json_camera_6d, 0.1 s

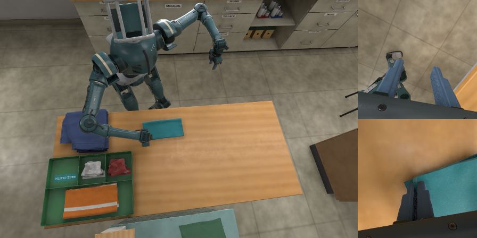R -221 130 1337, -11 13 99, -9 -99 12, 3. L 243 -390 1430, -8 39 92, 35 87 -34, 44. Base. Camera 1323, 8 -38 -92
{"right": {"position": [-0.221, 0.130, 1.337], "rotation": [-0.990, 0.078, -0.121, -0.092, -0.989, 0.120], "gripper": 0.003}, "left": {"position": [0.243, -0.390, 1.430], "rotation": [0.932, -0.298, 0.205, 0.353, 0.873, -0.337], "gripper": 0.044}, "base": [0.000, 0.000, 0.000]}

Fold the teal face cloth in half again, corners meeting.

{"right": {"position": [-0.222, 0.133, 1.336], "rotation": [-0.990, 0.077, -0.121, -0.092, -0.989, 0.120], "gripper": 0.006}, "left": {"position": [0.243, -0.390, 1.430], "rotation": [0.932, -0.298, 0.205, 0.353, 0.873, -0.337], "gripper": 0.044}, "base": [0.000, 0.000, 0.000]}
